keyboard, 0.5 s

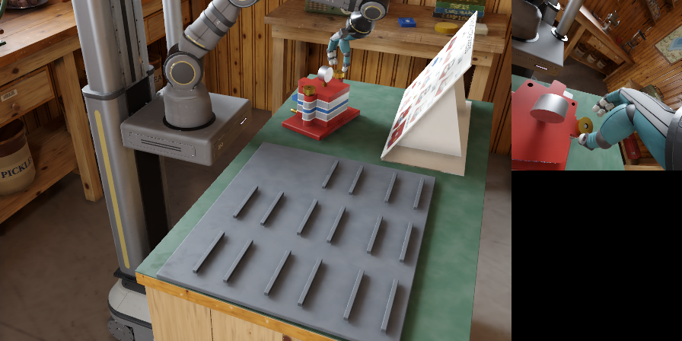R 221 512 1299, 0 100 0, -44 0 90, 44, tips 13 11 105, 17 68 105, 3 68 105. Base. Camera 657, 0 55 84, 100 1 0

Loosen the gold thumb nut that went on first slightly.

> d2 f19 s2 e10 x1
